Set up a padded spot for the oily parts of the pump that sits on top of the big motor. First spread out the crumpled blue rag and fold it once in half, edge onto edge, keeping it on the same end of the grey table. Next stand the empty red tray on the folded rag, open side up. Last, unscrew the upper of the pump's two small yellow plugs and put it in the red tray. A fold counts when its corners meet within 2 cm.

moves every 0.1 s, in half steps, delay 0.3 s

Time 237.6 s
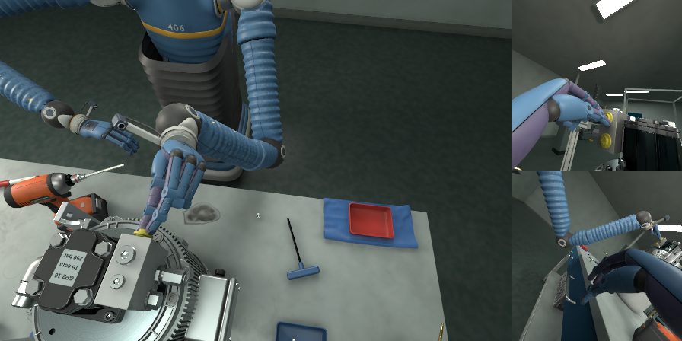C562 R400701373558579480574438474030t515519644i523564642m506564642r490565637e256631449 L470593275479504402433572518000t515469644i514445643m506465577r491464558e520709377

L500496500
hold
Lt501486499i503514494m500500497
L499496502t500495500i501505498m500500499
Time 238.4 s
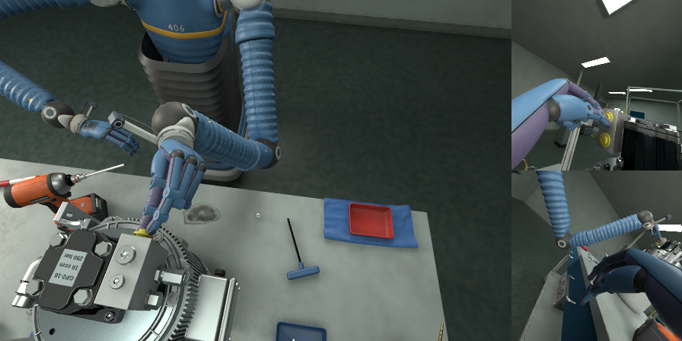C562 R401701373558579480574439474030t515519644i523564642m506564642r490565637e256631449 L470593275479504402431570518000t515469644i515444643m506465577r491464558e515710377

L506496520t499503500i500497499
L509496528t499506500i500495500m500500501r500502503
L508496530i500497500m500500502r500502506
L506498520i501499500m500500503r500502506
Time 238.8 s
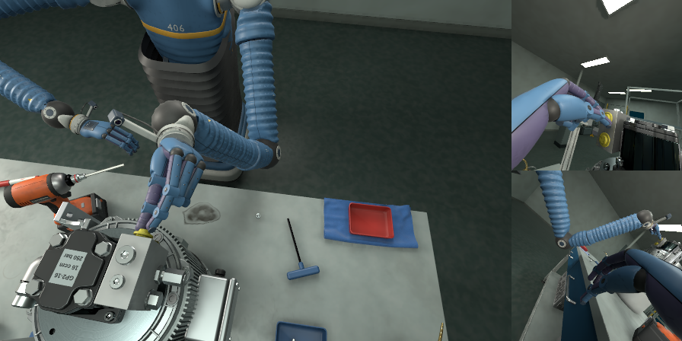C562 R400701373558579480574439474030t515519644i523564642m506564642r490565637e256631449 L470593276479504402431570518001t516471644i514443642m506465577r491464558e516710377

L504496511t499503499i501501500r500501507
Li500501500m500500502r500502506
Lr500502505
hold
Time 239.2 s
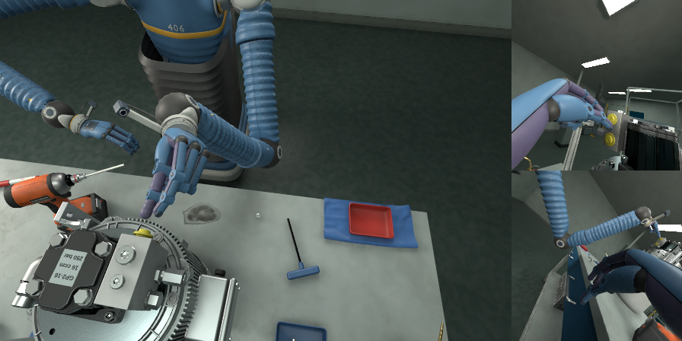C562 R400701374558579480574439474030t515519644i523564642m506564642r490565637e256631449 L471593281479504402431570518008t516475644i515439642m506466580r491466564e517712378

Lt499504499i500499500m500499502
Lt499514500i500487502m499499512
Lt500525500i503470503m498484540
Lt499543495i503462500m499451556
Lt500540493i507466497m499427545r500500501
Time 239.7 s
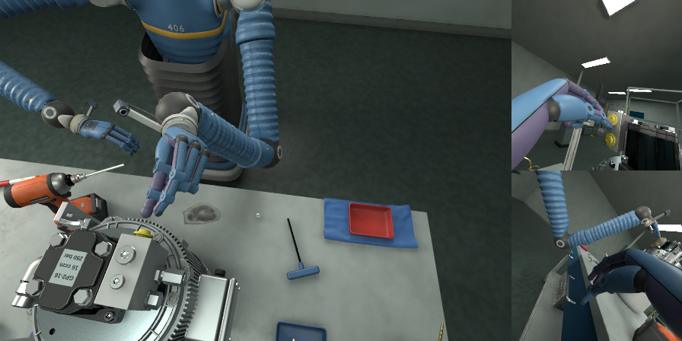C562 R400701373558579480574439474030t515519644i523564642m506564642r490565637e256631449 L471592281479504402431570518007t516474644i515439643m506466581r491469570e517712378

Lt500525495i506479497m502443520
Lt500511497m502470502
hold
Li501500500
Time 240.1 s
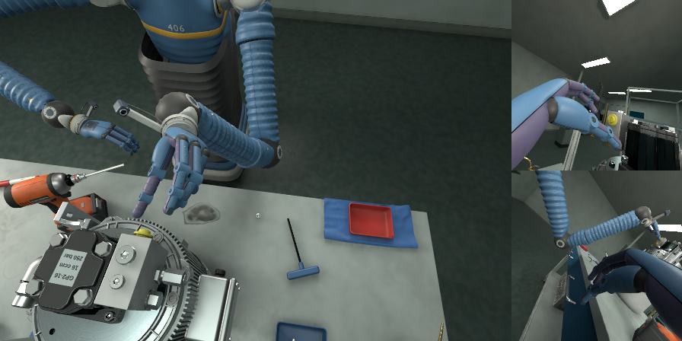C562 R400701373558579480574439474030t515519644i523564642m506564642r490565637e256631449 L471592281479504402431570518092t516516641i519399644m504419640r491469570e517712378

Lt500501500
hold
hold
hold
hold
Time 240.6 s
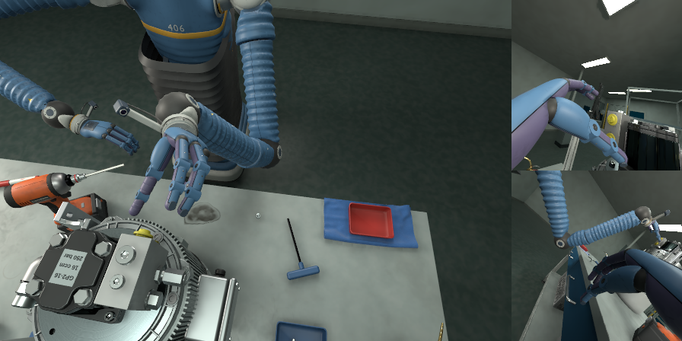C562 R400701373558579480574439474030t515519644i523564642m506564642r490565637e256631449 L471592281479504402431570518116t515527638i524389642m506389643r491469571e517712378

hold
L500498500493500464500t500494503m500501500e581484502
L499498497488500426500t500491503i500504500m500504500
L504500495485500403500t499488503i500507500m500508500e645464514
L503498499482502391500t499490503i500510500m500510500e613472521
L497498501480502385500t500491502i500510500m500510500e619454519
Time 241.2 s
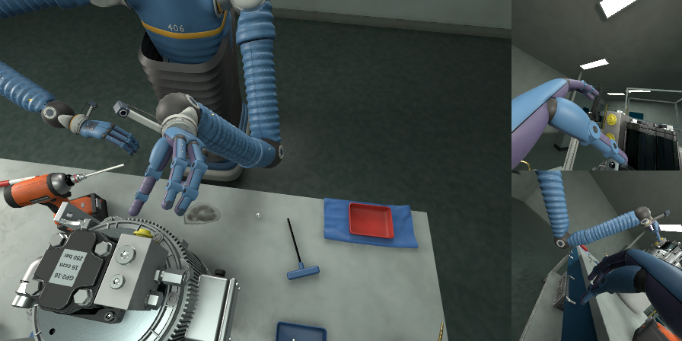C562 R400701373558579480574438474030t515519644i523564642m506564642r489565637e256631449 L470592281480504402438577516116t516526639i524390642m506389643r491469571e523710378

L499496502479502387500t500489500i500510500m500510500e644414513
L501494503482502391500t500488500i500510500m500510500e657376513
L504496502483504393500t500490498i500510500m500511500e654348514
L504496502485504407500t500497499i500511500m500511500e628348515
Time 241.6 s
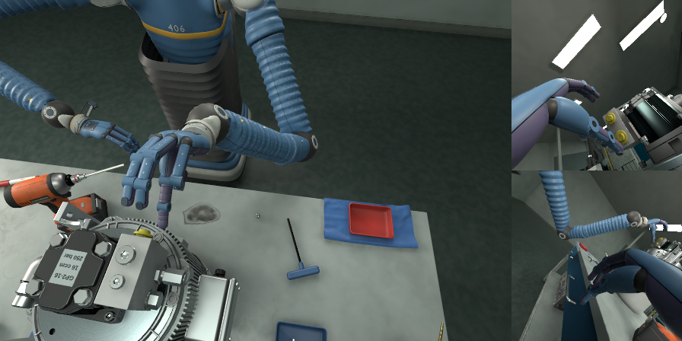C562 R400701374558579480574439474030t515519644i523564642m506564642r490565637e256631449 L470593280485507401509599505097t515513643i524401642m506400642r491469571e550702381

L504498502490502427500i500511500m500511500e593370512
L502498501493502439500i500511500m500511500e567386511
L502498501492502441500t500496499i500510500m500511500e557388511
L502494501492502441500t500496500i500510500m500510500
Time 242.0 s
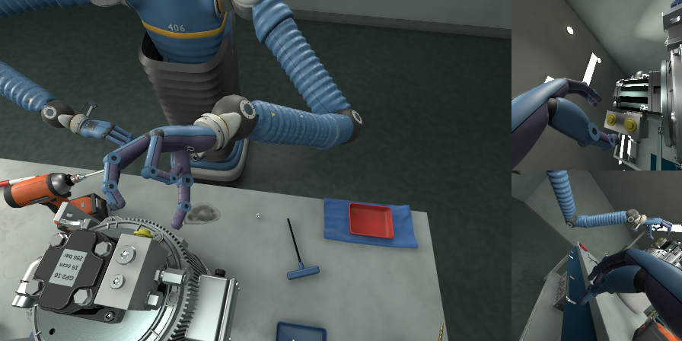C562 R401700374558579480574439474030t515519644i523564642m506564642r490565637e256631449 L470593280489503401575566494072t515501645i524414642m506414643r491469571e579674383

L501498503492502441500t500493501i500511500
L503494503492502441500t500491501i500506500m500506500e530382512
L504498502493502439500t500490501i500504500m500505500
L502498501492500430500t500490500
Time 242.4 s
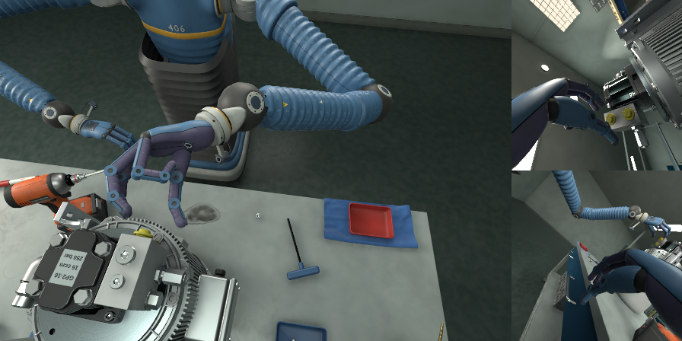C562 R401701373558579480574439474030t515519644i523564642m506564642r489565637e256631449 L470593279490501400596527491056t515499643i524428642m506428643r491469571e592650386

L500496500490500421500t500501499m500501499
L497496501488500411500t500501500
L497496501485500398500t500498500
L499496502483500389500t500495500
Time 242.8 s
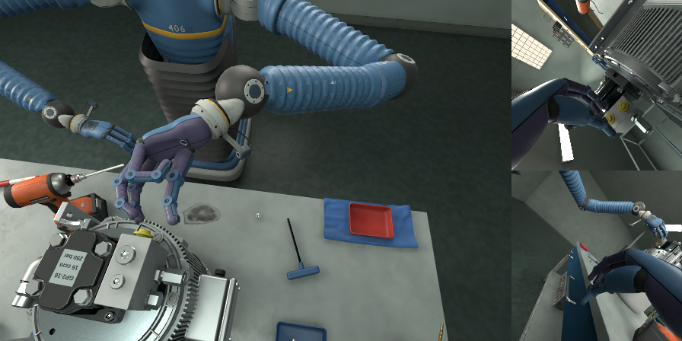C562 R401701373558579480574439474030t515519644i523564642m506564642r490565637e256631449 L471593279490498401598481491037t515488644i524435642m506435643r491469571e597628388

L499496502484500387500t500495500e453418472
L500494500484498387500i500501499m500501500
L500494500481498388500t500493501i499504499m500504499r500500498
L500496500481498388500t500499500i500499500m500500501r500500499e443426476
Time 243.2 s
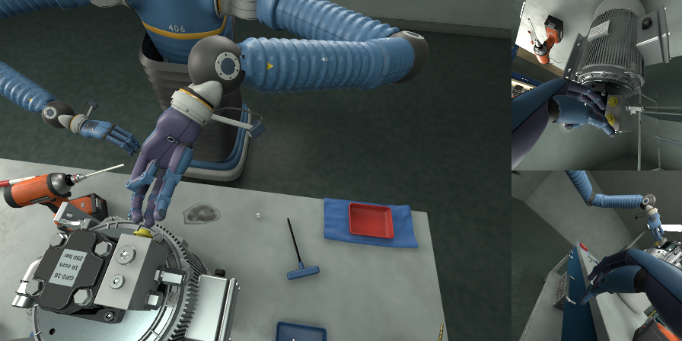C562 R401701373558579480574439474030t515519644i523564642m506564642r490565637e256631449 L470593279487494401560420497035t515485644i524435642m506435642r491469571e591610384

L500496500479496387500i500499501m500499501r500500501
L500494500479496387500r500500501
L500496500479498387500e448434489
L500494500479498387500
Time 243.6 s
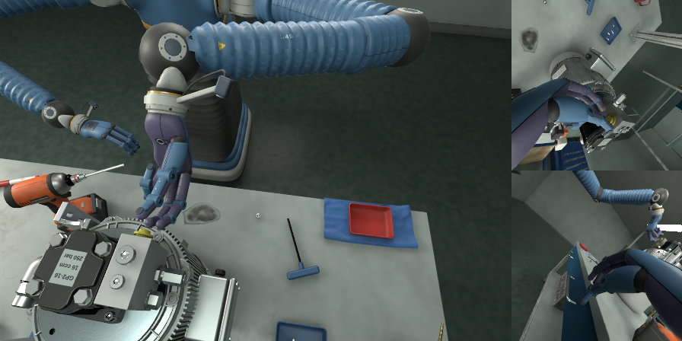C562 R401701373558579480574439474030t515519644i523564642m506564642r490565637e256631449 L470593278481494402482402510027t515479645i523438642m506437641r491469570e582594380

L499494502479498387500
L499496502480498394500e456438504
L500498500484498411500
L499498502486498425500e464440512
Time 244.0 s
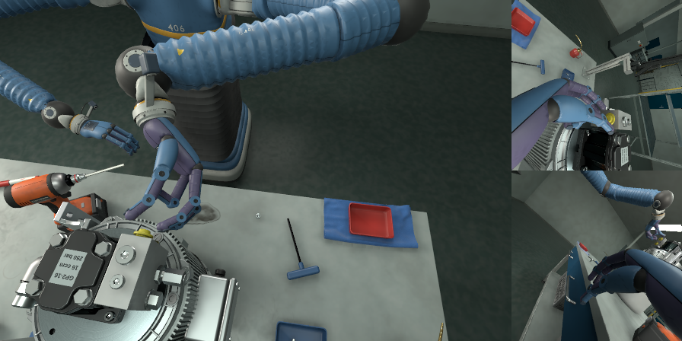C562 R400701373558579480574439474030t515519644i523564642m506564642r490565637e256631449 L470593278477497403416450521031t515482644i524436643m506436642r491469571e572579379

L502496501491500452500e468448512
L503494503496500480500
hold
L502500501500500500500
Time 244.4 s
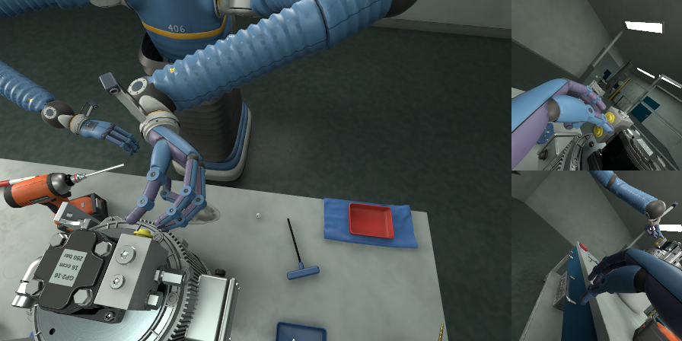C562 R400701373558579480574439474030t515519644i523564642m506564642r489565637e256631449 L470593278478501403404517522031t515482644i524436643m506436642r491469571e565566382

hold
L502496501
L500496496499498502500
L499498488
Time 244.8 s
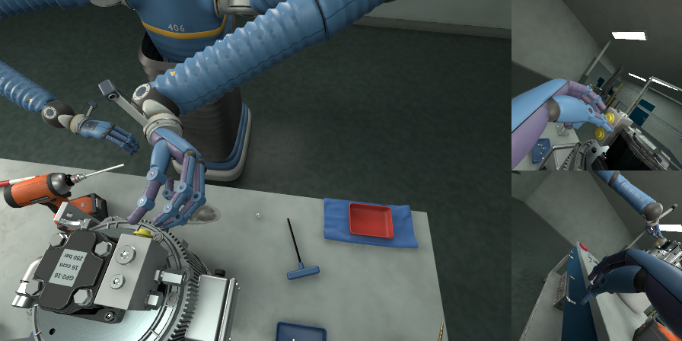C562 R401701373558579480574439474030t515519644i523564642m506564642r490565637e256631449 L470593278478502403406526522031t515482644i524436643m506436642r491469571e564562383

L500498487500498500500
L502498490
L501496494
L502496496
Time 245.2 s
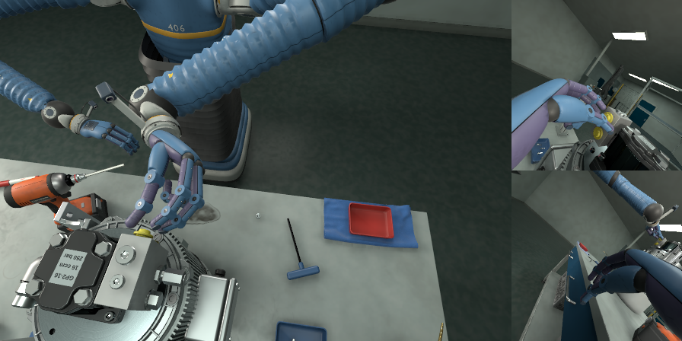C562 R400700374558579480574439474030t515519644i523564642m506564642r489565637e256631449 L469593276479501402406526521031t515482644i524436643m506436642r491469571e562562382

hold
L503496499
hold
hold
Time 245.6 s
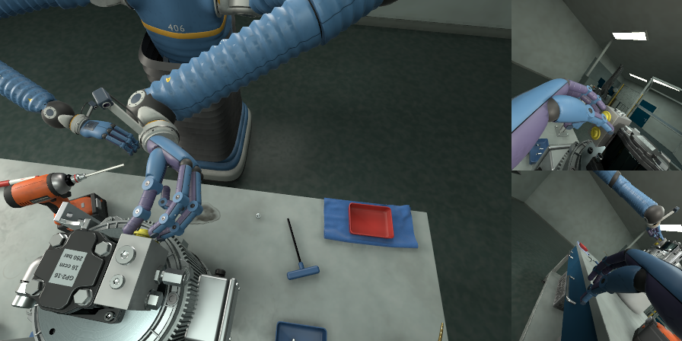C562 R400701373558579480574439474030t515519644i523564642m506564642r489565637e256631449 L469593274479501402406526521031t515482644i524436643m506436642r491469571e561563381

hold
Lt500498500i500504500m500503500
Lt500495500i500506500m500505500
Lt500495500i500506500m500505500
Lt500495500i500502500m500505500
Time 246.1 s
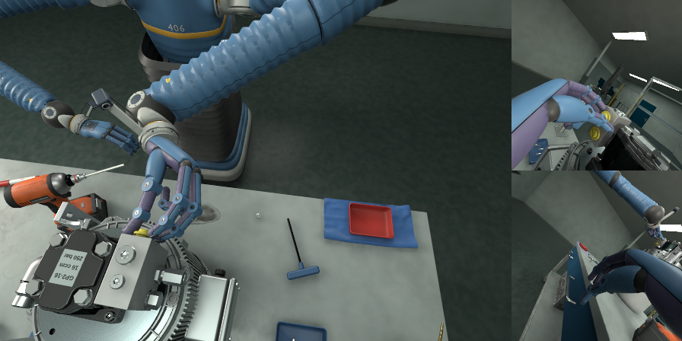C562 R400701373558579480574439474030t515519644i523564642m506564642r490565637e256631449 L469593274479501402406526521031t515482644i524436643m506436642r491469571e561563381

Lt500495500i500501499m500506500
Lt500499500i500503499m500501499
Lt500496500i499505498m500502498r500500499
Lt500492500i499507498m500504497r500500496
Li499506498
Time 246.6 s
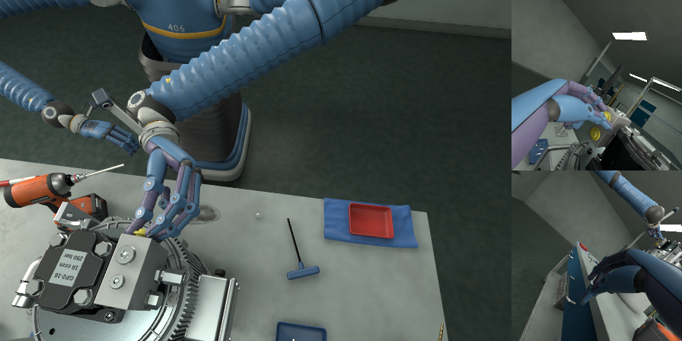C562 R401701373558579480574439474030t515519644i523564642m506564642r490565637e256631449 L469593274479501402406526520020t515476644i524440643m506442643r491469571e561563381

Lr500500496
Lt501492500r500499496
Li499506498
Lr500499497
Lt501491500m500505498r500499497
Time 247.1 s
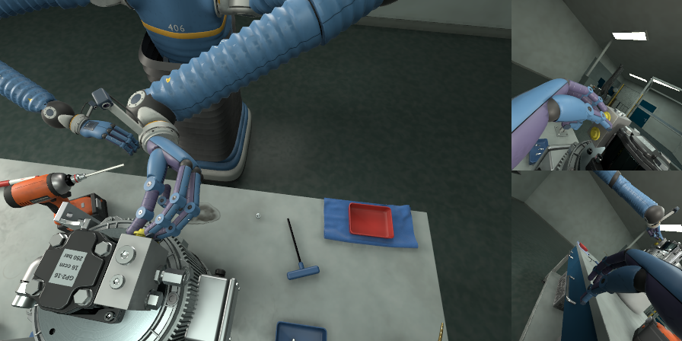C562 R400701373558579480574439474030t515519644i523564642m506564642r490565637e256631449 L469593274479501402406526521018t515475644i524442642m506442642r491469567e561563381

Lr500499497
Li498507498r500499497
Lt500490500r500499497
Lr500498498
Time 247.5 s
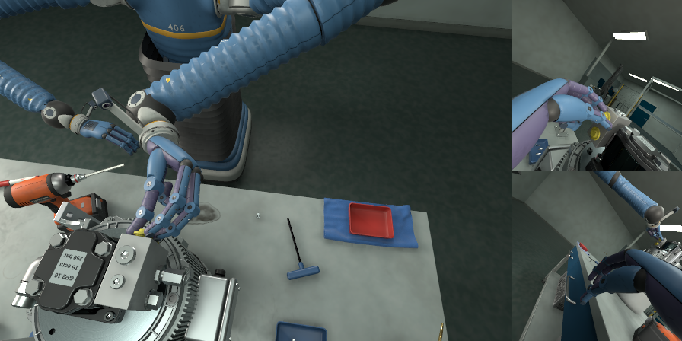C562 R400701373558579480574439474030t515519644i523564642m506564642r490565637e256631449 L469593274479501402406526521018t515475644i524442642m506442642r491467562e561563381

hold
L501498498
L502498496501500507500
L502498496503500517500
